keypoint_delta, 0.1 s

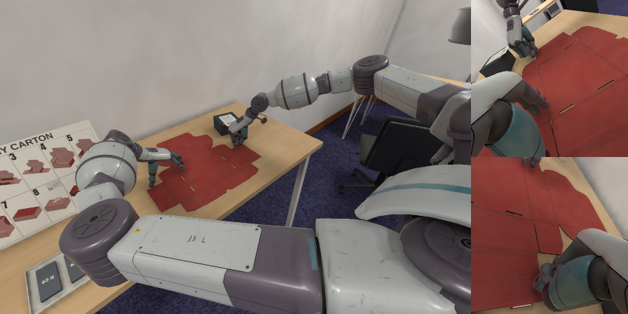R 13 666 950, 5 100 9, -99 6 -9, 0, tips 47 80 126, 30 53 79, 7 50 80. L -297 637 682, 6 100 7, -75 10 -66, 119, tips 21 15 151, 30 -130 154, 6 -130 155. Base. Camera 1480, 0 62 78, 100 1 0

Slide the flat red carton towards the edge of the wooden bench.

R513502482502500500502500499t498503499i500499500m500500500 L515502477506501504497499500t501499500m500500500 B500500500
